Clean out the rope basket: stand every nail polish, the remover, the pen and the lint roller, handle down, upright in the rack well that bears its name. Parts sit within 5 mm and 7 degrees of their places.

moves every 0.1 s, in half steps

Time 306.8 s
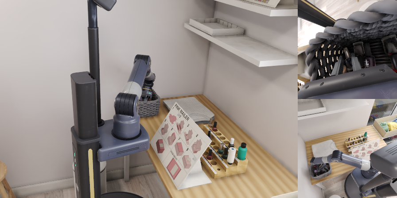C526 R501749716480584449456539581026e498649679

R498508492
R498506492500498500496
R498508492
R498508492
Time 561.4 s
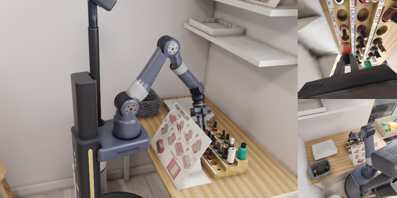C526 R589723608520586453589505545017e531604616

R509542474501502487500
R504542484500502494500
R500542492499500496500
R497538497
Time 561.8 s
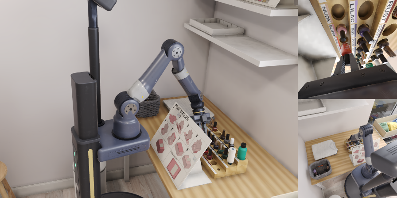C526 R590731606523585452590501545017e536609617

R498532499
R500522500
R500512500
R498504501
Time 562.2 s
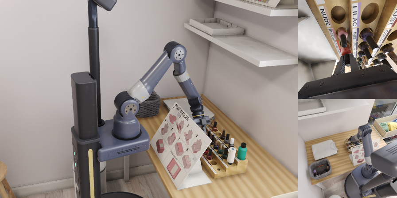C526 R590736606524585452589500545017e540612618

R498500499
hold
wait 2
R499500498
R499502498
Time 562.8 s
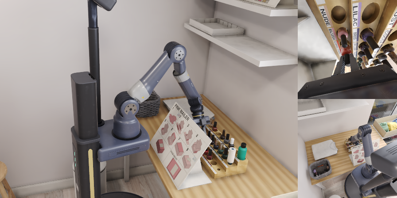C526 R590737605524585453589500545017e540612618

R498506499
R498508499
R498510501
R500510500
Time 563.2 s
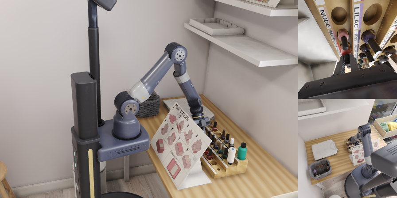C526 R590739606523585452589500545017e541613619

R499510498
R499508498
R498510499
R498510499
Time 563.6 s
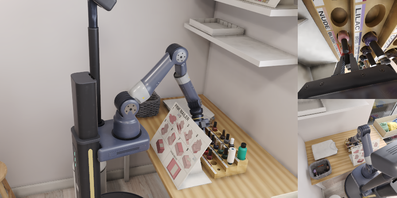C526 R590741605523585453589500545017e542615619

R498510499
R500508500
R500508500
R499510498
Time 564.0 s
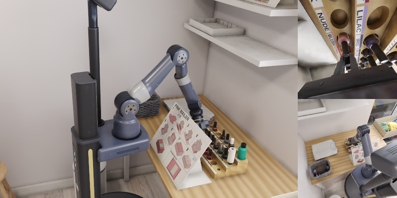C526 R590743606523585453589500545017e544616620

R499510498
R500508500
R499498498
R499498498
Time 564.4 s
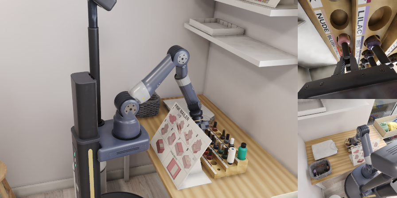C526 R590744605524585452589500545017e545617620

hold
hold
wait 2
R498498501500500500514
R500500500500500500506
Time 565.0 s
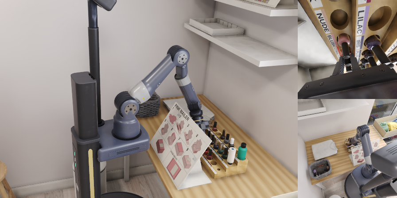C526 R590744605523585452589500545024e545617620

R500500500
R498496501
R498492501
R496484501
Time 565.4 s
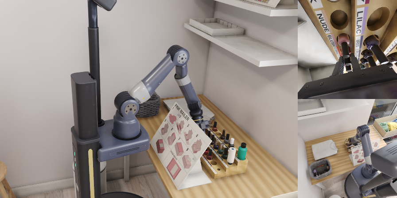C526 R590743606523585452589500545023e544617620

R495476504
R495466505
R496456507
R493450506
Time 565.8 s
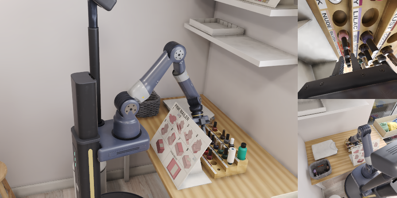C526 R589735607524585453589500545023e540612619

R493446506
R497454505
R499470502
R498484501
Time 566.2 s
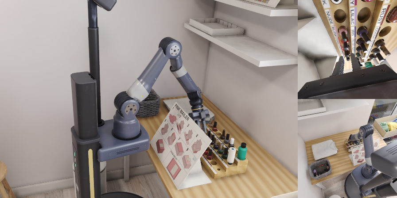C526 R589727608523585453589500545023e533606617

hold
hold
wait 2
R498498509500498500500
R498496523501496502500
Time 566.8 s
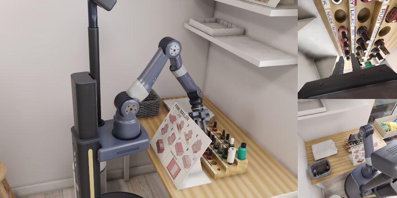C526 R589727609524585453589501545023e533606618

R497494547502490506500
R494492566503486510504
R488490582503482512500
R483490594504478513500
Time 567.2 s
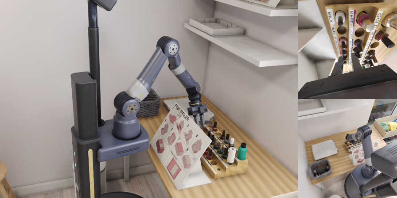C526 R587725623523587456584505554027e530606623

R476490598504476515500
R471490596504476515500
R465488595504476515500
R460488594505476517500
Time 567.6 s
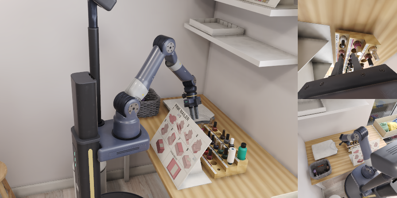C526 R581723645520590462571513569027e526607631

R458488593507476517500
R455488590507476517500
R448488588507476517500
R445488584507476517505
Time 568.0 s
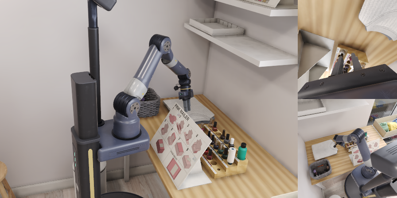C526 R571720665515594470556518581027e521608637

R441488583507474517500
R440488580507474517500
R436488576507474517497
R433490573507476517500
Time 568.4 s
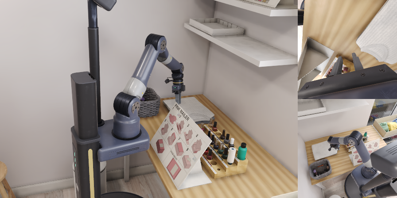C526 R558718684508597476536519591029e515608643

R431494572507474519500
R429498570507474519500
R426502569507474517500
R424504569507472517500
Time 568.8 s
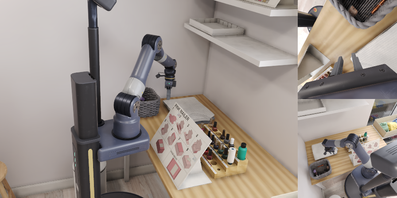C526 R542718700500598481514518597029e510611649

R423508566505472519504
R421512564505474519500
R418514561507474519500
R416514557507474519497
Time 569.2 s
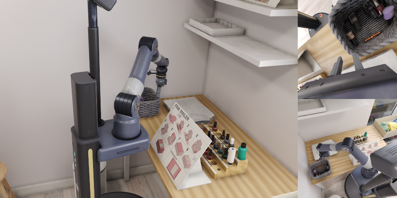C526 R525720714490598484492515599033e505616657

R421518550505474517500
R429524541504478515500
R440528532506482513500
R453534524505486511500
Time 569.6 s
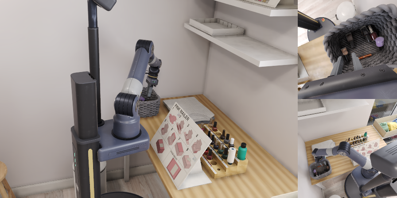C526 R509726724481597485473510596030e501623664

R466540514502490508500
R477546509501494504500
R490550503
R498552499
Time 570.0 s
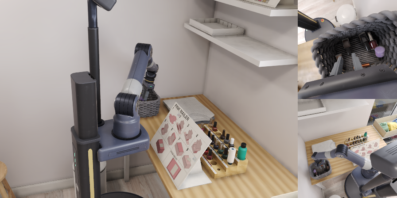C526 R503736727479597485468508594030e500629669

R501546498
R501538498
R500526500
R499516498
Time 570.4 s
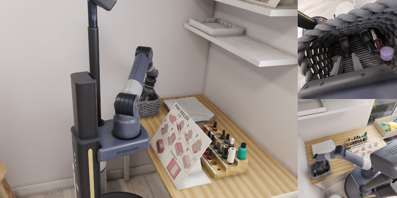C526 R504744727479596485468508594030e500634672

R499506498
hold
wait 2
R499500498
R499504498
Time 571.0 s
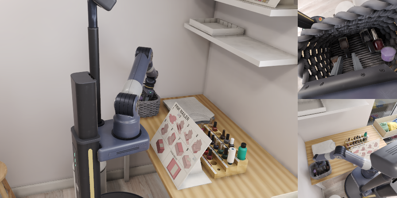C526 R504746727479597485468508594030e500635672

R499506496
R497508497
R496510495
R496510495502500499500
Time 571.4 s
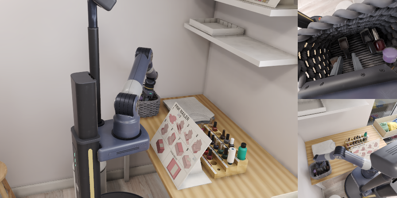C526 R503748727479597485468508594030e500636673

R496508495
R497508497
R497510497
R497508497
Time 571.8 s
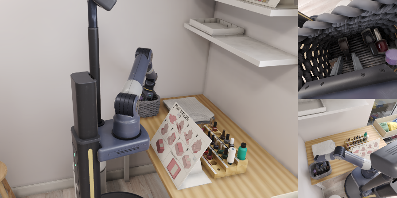C526 R503750726479597486468507595030e500637673

R497508497
R497508497
R497508497
R497508497
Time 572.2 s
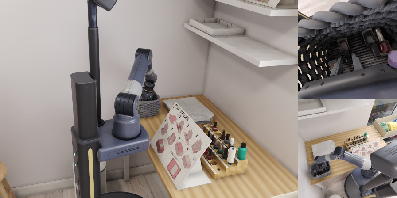C526 R502752726479597486468507595030e500638674

R497508497
R497508497
R499508496
R499506496
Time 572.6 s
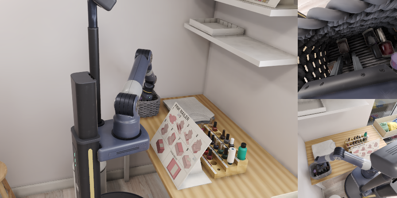C526 R501754726479597486468507595030e500639674

R499504496
hold
R499500498
R499500498
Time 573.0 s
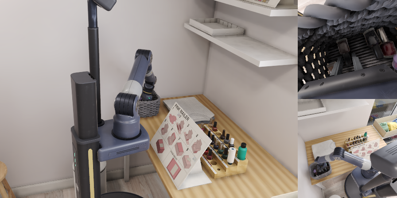C526 R501756725479597486468507595030e500639675

hold
hold
R499498498500500500493
hold
R499498498500500500493
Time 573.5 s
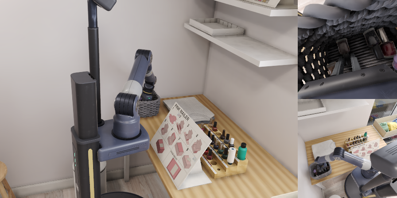C526 R501756725479597486468507594023e500639675

R499498498500500500493
R499498498500500500493
hold
hold
R499498498502500499493
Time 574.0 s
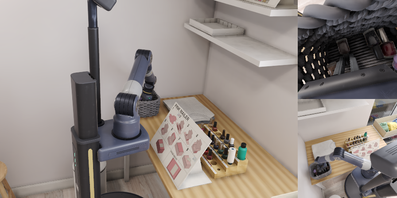C526 R501756725479597485468507594017e500639675

R499498498502500499504
hold
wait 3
R501496498
R504494499
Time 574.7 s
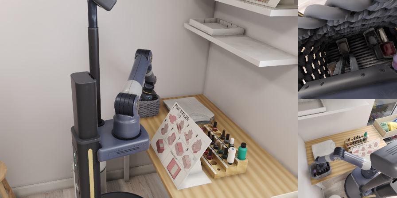C526 R501755725479597486468507595017e500639675

R504488501
R507480502
R509466502
R509452502
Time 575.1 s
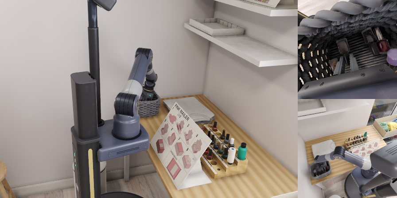C526 R503750726479597486468507595017e500637673

R507438502
R507430502
R507426502
R509424502
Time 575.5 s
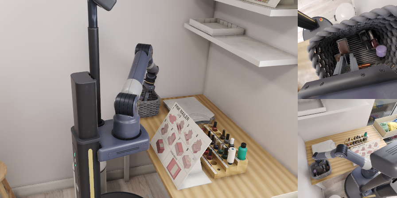C526 R505735727479597486468506595017e500629669

R511428495
R513434486501504502500
R519440472505508503500
R523450458507510504500
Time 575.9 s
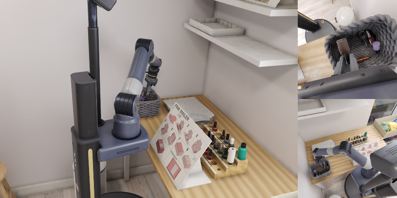C526 R508721723477597490472504596017e501620662

R523460442509512504500
R521468429509516504500
R520478426509518504500
R518492426507516502500
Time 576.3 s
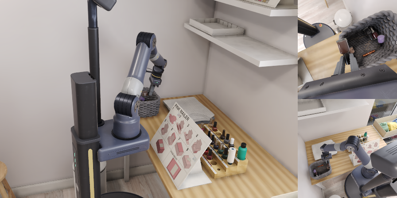C526 R513716708474597500484496599017e503607648

R516508431504516501500
R513524436504516501500
R512540438502516501500
R510552441498516501500
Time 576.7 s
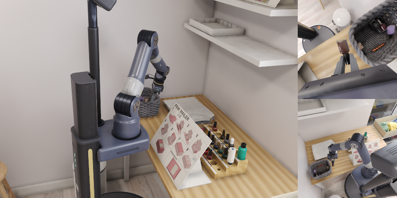C526 R516721696474596505494493600017e505603641

R509568443496516501500
R507578446496514499500
R506578446494514500500
R504574447494514500500
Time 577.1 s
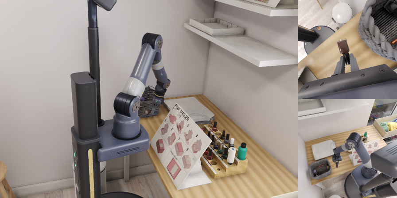C526 R517739683474596504507498600017e511608645

R503564460496510499500
R502556470496506499500
R501542483
R500530494
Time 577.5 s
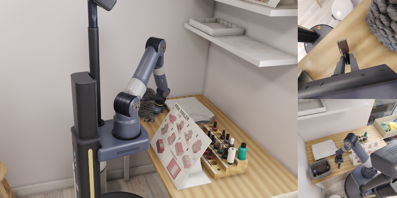C526 R518751678474597503511500599017e516615650

R499520498
R499512498
hold
R499500498
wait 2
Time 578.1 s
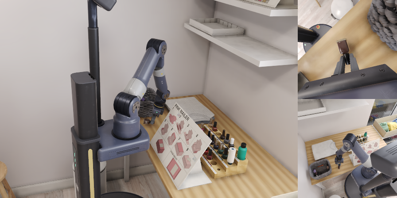C526 R518753678474597503511500599017e518617652

hold
R501500498
hold
R501502496
R499504496
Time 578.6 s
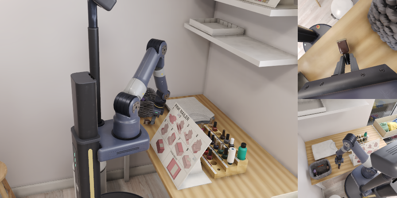C526 R518754678474597503511500599017e518617652

R499508498
R499508498
R499508498
R499508498
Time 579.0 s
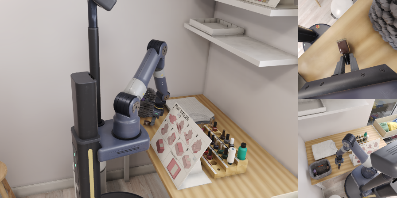C526 R518756678474597503511500599017e519619653

R499510498
R499510496
R499506496
R501504498
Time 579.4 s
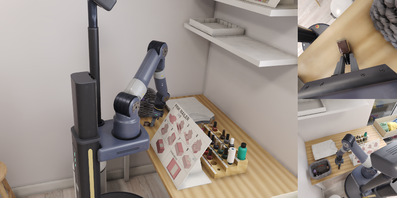C526 R518758678474597503511500599017e519620654

R499498498
hold
hold
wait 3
R501498498500500500517
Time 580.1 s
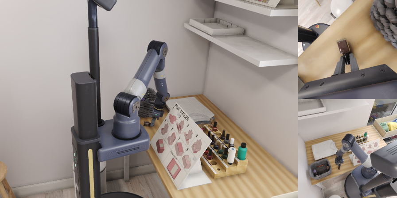C526 R518758678474597503511500599017e519620654

hold
hold
R499500498
hold
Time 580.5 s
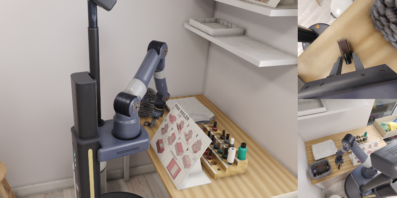C526 R518758678474597503511500599034e519620654

hold
R499498498
R499498498501500504500
R499496498502500508500
R499496498502500514500
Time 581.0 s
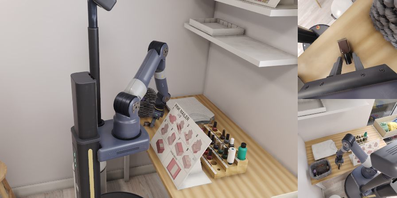C526 R518758678472596503511500599034e520621654

R498494499502500520500
R499494498503500526500
R499492498504500528500
R499494498504500528500
